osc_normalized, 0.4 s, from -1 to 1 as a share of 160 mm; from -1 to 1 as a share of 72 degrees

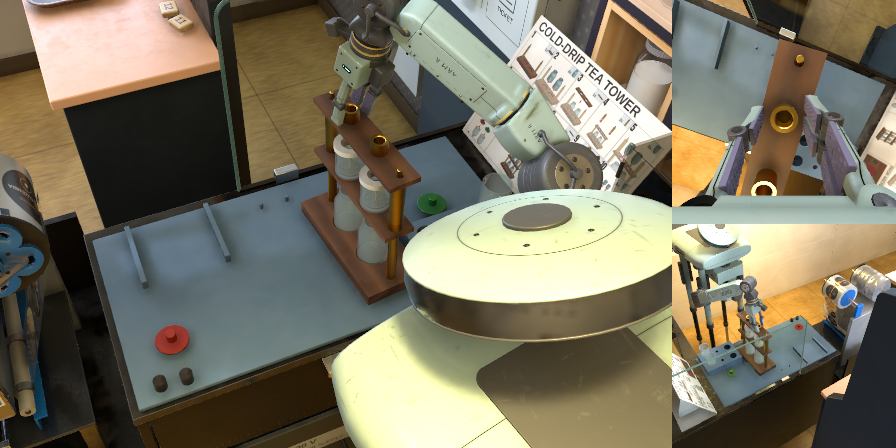R 694 -158 318, 25 5 -97, 21 -98 1, 46. Base. Camera -127 382 1111, 57 -35 -74, -53 -85 0

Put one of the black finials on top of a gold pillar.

[-0.038, -0.005, 0.130, 0.000, 0.000, 0.000, 0.23, 0.000, 0.000, 0.000]
